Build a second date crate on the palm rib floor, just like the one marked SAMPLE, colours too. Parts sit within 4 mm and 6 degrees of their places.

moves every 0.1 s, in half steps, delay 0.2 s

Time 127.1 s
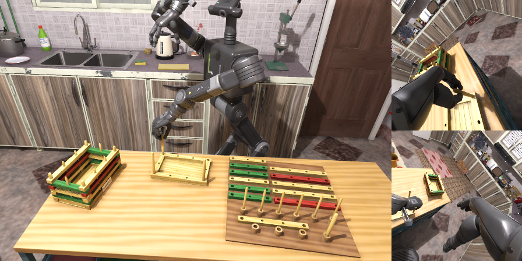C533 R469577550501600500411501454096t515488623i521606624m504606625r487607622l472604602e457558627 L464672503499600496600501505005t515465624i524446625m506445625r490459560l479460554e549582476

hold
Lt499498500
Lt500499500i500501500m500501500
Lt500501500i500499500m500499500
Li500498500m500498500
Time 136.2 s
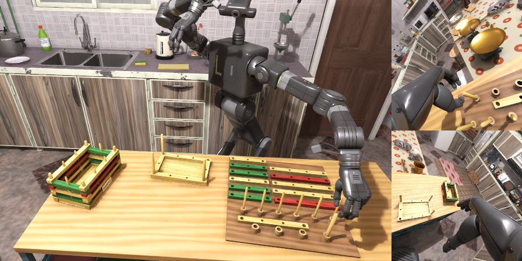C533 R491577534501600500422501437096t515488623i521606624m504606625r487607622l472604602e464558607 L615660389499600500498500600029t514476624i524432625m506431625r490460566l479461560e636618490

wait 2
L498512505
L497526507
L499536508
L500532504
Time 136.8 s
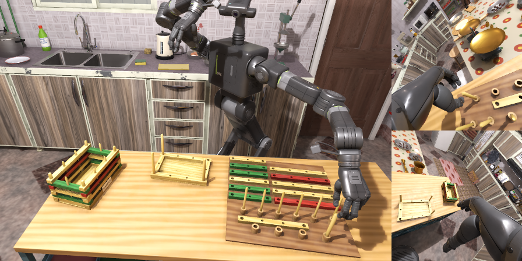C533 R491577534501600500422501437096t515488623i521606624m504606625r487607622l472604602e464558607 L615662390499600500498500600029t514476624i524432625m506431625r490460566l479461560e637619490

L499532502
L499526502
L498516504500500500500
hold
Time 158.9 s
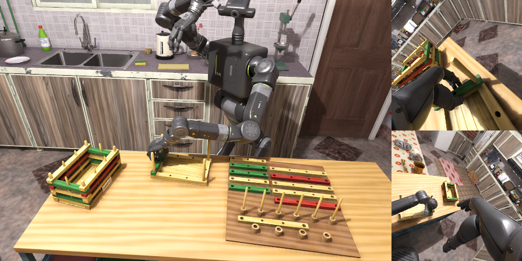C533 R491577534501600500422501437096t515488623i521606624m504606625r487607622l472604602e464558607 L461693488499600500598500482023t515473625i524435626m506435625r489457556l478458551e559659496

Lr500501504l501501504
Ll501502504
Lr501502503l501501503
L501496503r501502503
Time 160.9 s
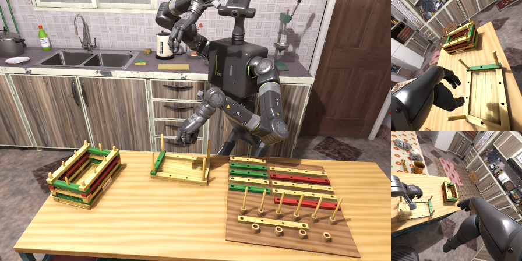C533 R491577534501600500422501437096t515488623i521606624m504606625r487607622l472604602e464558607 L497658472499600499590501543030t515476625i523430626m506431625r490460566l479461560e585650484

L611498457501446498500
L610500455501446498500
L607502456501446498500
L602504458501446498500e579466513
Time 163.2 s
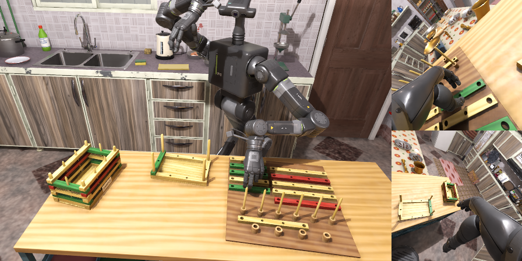C533 R491577534501600500422501437096t515488623i521606624m504606625r487607622l472604602e464558607 L555688448500600500514500599030t515476625i523430626m506431625r490460566l479461560e633649499

L499518502
L500538500
L502542501
L502530501
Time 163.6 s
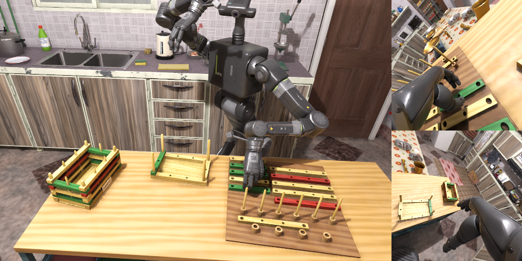C533 R491577534501600500422501437096t515488623i521606624m504606625r487607622l472604602e464558607 L555691448500600500514500599030t515476625i523430626m506431625r490460566l479461560e633650500

L499514502
hold
hold
Lt500497500i500504500m500503500
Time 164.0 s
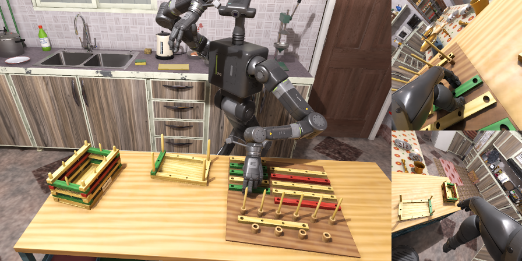C533 R491577534501600500422501437096t515488623i521606624m504606625r487607622l472604602e464558607 L555696447500600500514500599030t515476625i523430626m506431625r490460566l479461560e633652502

Lt500495500i500506500m500505500
Lt500494500i500506500m500505500
Lt500495500i500506500m500505500
Lt500500499i500506500m500505500
Lt500498499i500502499m500501499
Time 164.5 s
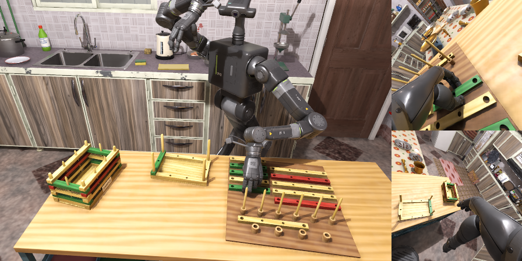C533 R491577534501600500422501437096t515488623i521606624m504606625r487607622l472604602e464558607 L555696447500600500514500599021t515471625i523436626m506435625r490460566l479461560e633652502

Lt501492498i500503499m500501499l500499499
Lt501486497i499503499m500502499r500500497l501500497
Lt501486496i499506498m500504498l501500497
L499498502t501488497m500505498r500500497l501500497
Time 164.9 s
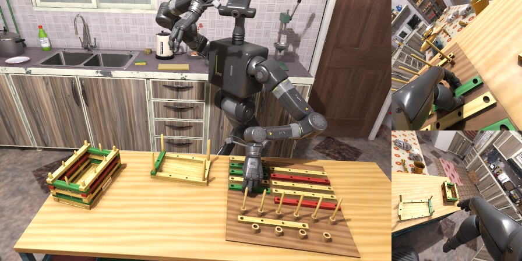C533 R491577534501600500422501437096t515488623i521606624m504606625r487607622l472604602e464558607 L555696447500600500514500599019t515472624i524438626m506437625r490460566l479461559e633652502

Li499508498m499506498r500500497l501500497
hold
Li499507498r500500497l500500498
hold
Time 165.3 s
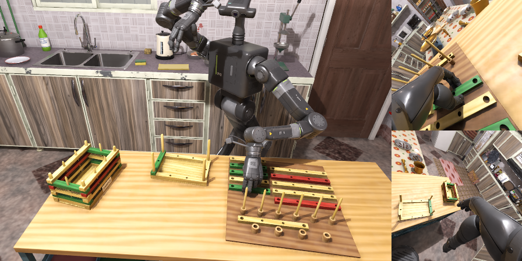C533 R491577534501600500422501437096t515488623i521606624m504606625r487607622l472604602e464558607 L555696447500600500514500599017t515470624i524437626m506437625r491460562l479461555e633652502

L499482502t502487497m500505498r500499497l500499498
L497454503
L490424509500504500500
L477406518500508500500r499499499l500499499e494462469
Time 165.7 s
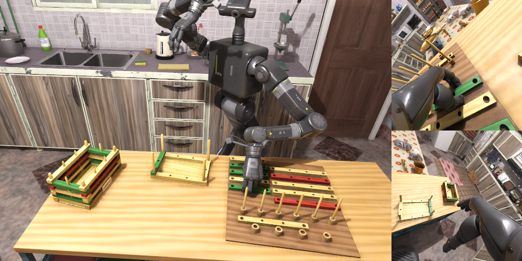C533 R491577534501600500422501437096t515488623i521606624m504606625r487607622l472604602e464558607 L555696447500600500514500599017t515470624i524438626m506437625r491460559l479461553e633652502

L469410526500520500500e496460470
L466432527500538500500
L466454527502550501500r500499499l500499499
L466464528502554501500
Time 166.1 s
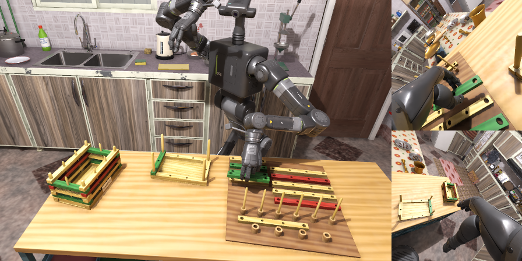C533 R491577534501600500422501437096t515488623i521606624m504606625r487607622l472604602e464558607 L551679450499600500520501598017t515470625i524438626m506437625r490459557l479459552e632645496

L459468532499554502500
L456472535499552502500
L453474536501552503500
L452474535501554503500
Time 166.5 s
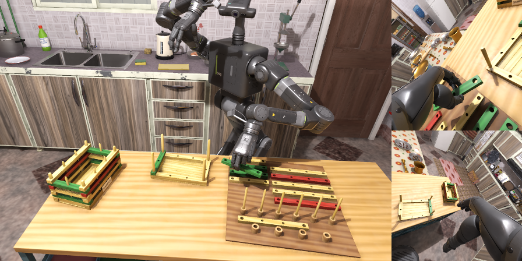C533 R492577534501600500422501437096t515488623i521606624m504606625r487607622l472604602e464558607 L544671456499600500554500584017t515470625i524438626m506437625r490458556l478458551e633640494

L452476535499554502500
L453476538499554502500
L453476538501554503500
L451474537501554503500
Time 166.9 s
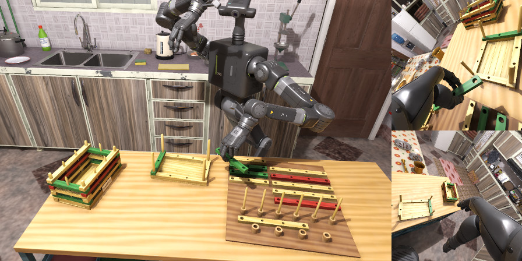C533 R491577534501600500422501437096t515488623i521606624m504606625r487607622l472604602e464558607 L535667463499600500581501558017t515470625i524438626m506437625r490458556l478458551e631636491

L451474537502554501500
L453476538500552500500
L453478536499554502500
L459482534499552502500
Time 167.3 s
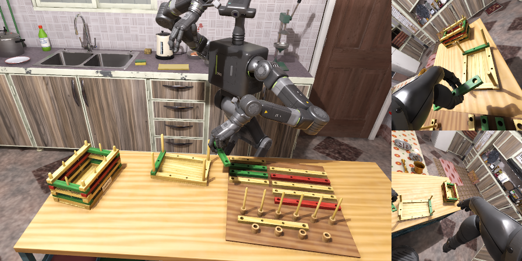C533 R491577534501600500422501437096t515488623i521606624m504606625r487607622l472604602e464558607 L525662471498600501597501524017t515470625i524438626m506437625r490458556l478458551e623638487

L466494528501542503500
L476512520502526501500
L488520512500512500500
hold
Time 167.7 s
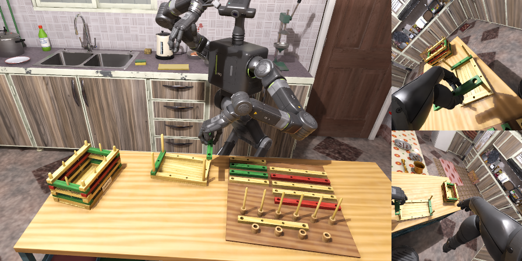C533 R491577534501600500422501437096t515488623i521606624m504606625r487607622l472604602e464558607 L517659478498600502599502489017t515470625i524438626m506437625r490458556l478458551e611642484

hold
hold
hold
hold
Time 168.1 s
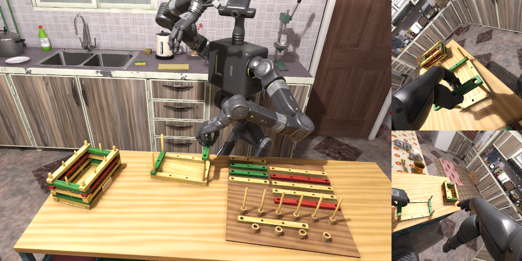C533 R491577534501600500422501437096t515488623i521606624m504606625r487607622l472604602e464558607 L515662479498600502599502483017t515470625i524438626m506437625r490458556l478458551e610644484

hold
hold
L500498504
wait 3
L498500504497502501500
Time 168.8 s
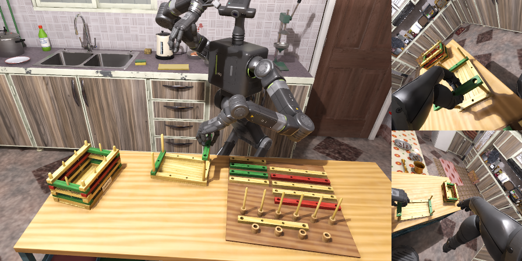C533 R491577534501600500422501437096t515488623i521606624m504606625r487607622l472604602e464558607 L515662479498600502599502483017t515470625i524438626m506437625r490458556l478458551e610644484

L498502504494504499500
L500504504
L500504504
hold
L499498502
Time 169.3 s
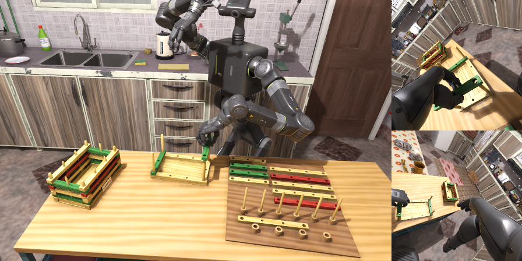C533 R491577534501600500422501437096t515488623i521606624m504606625r487607622l472604602e464558607 L515663479498600500598502482017t515470625i524438626m506437625r490458556l478458551e610644484

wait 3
L498498504499500502500
L498500504
L498506504
L499510502
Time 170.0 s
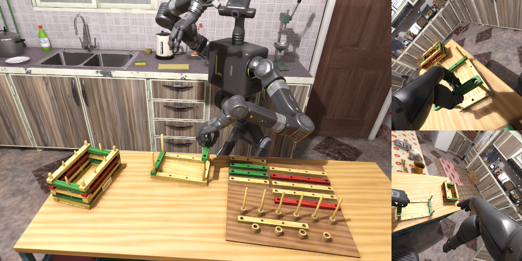C533 R491577534501600500422501437096t515488623i521606624m504606625r487607622l472604602e464558607 L515663479498600499598502482017t515470625i524438626m506437625r490458556l478458551e610644484

hold
L501502503
hold
hold
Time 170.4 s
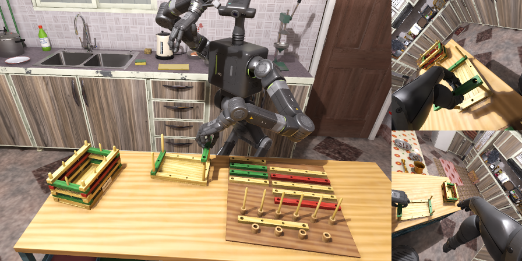C533 R491577534501600500422501437096t515488623i521606624m504606625r487607622l472604602e464558607 L515665479497600499598502482017t515470625i524438626m506437625r490458556l478458551e610645485

hold
L501514503
L502534501
L502552501
L501560503500498500500
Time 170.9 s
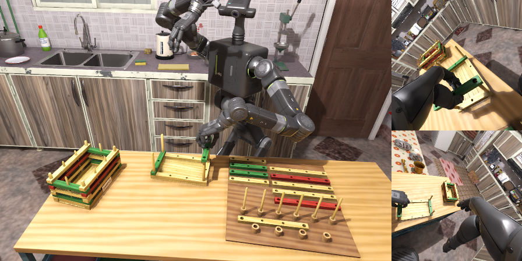C533 R491577534501600500422501437096t515488623i521606624m504606625r487607622l472604602e464558607 L515666479497600499598503482017t515470625i524438626m506437625r490458556l478458551e611645485

L498566504
L498568504
L499566502
L501562503
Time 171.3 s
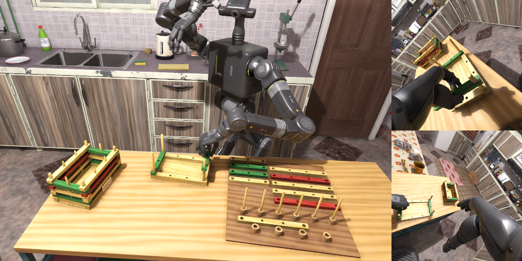C533 R491577534501600500422501437096t515488623i521606624m504606625r487607622l472604602e464558607 L515678479497600500598502483017t515470625i524438626m506437625r490458556l478458551e613649488

L501544503
L501528503i498508497m500505498r500499500
L499510502
hold
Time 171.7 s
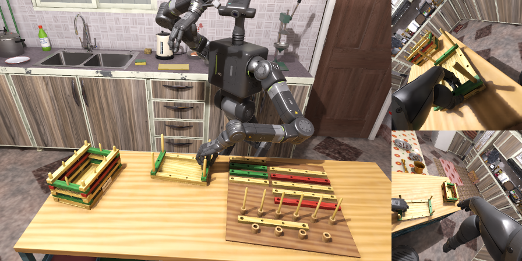C533 R491577534501600500422501437096t515488623i521606624m504606625r487607622l472604602e464558607 L516691479497600500598502483017t515470625i524438626m506437625r490458556l478458551e615653491

hold
hold
hold
L497498501500502500500
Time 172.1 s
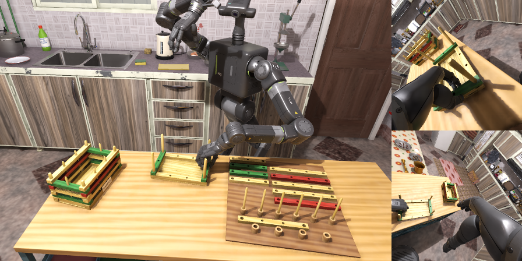C533 R491577534501600500422501437096t515488623i521606624m504606625r487607622l472604602e464558607 L516692479497600499598502483017t515470625i523438625m506437625r490457556l478458551e615654491

hold
hold
Lt501491498i500505499m500504499
Lt500497499i500502499m500501499
Lt500501500i500499500m500499500
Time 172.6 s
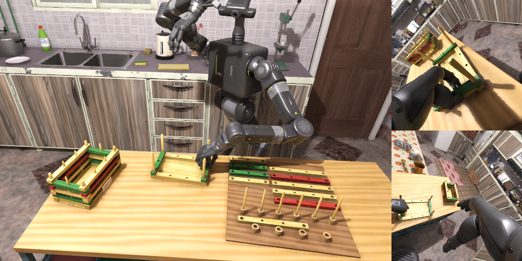C533 R491577534501600500422501437096t515488623i521606624m504606625r487607622l472604602e464558607 L515692479497600499598502482017t515470625i523438625m506437625r490457556l478458551e614654491

Lt500501500m500499500
Lt500502500i500498500m500498500
Lt500502500i500498500m500497500
Lt500506500i500495500m500494500r500501501l500501501
